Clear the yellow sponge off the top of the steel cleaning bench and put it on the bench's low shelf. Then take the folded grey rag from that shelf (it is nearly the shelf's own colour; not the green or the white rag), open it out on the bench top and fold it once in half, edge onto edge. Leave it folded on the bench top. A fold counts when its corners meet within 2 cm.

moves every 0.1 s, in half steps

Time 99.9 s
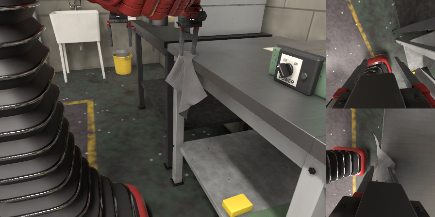C527 R525558478497599514596499529038e518498422 L449562538500600500600500503080e478500500

hold
hold
hold
hold
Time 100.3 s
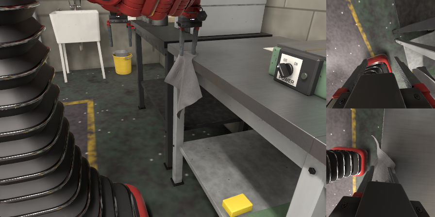C527 R525558478497599514596499529038e518498422 L449562538500600500600500503080e478500500

hold
hold
hold
hold
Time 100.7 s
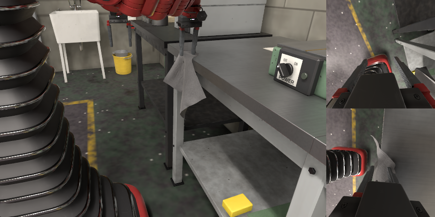C527 R525558478497599514596499529038e518498422 L449562538500600500600500503080e478500500

hold
hold
hold
hold
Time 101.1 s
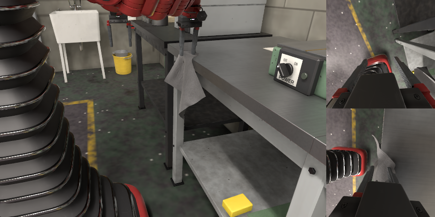C527 R525558478497599514596499529038e518498422 L449562538500600500600500503080e478500500

hold
hold
hold
hold
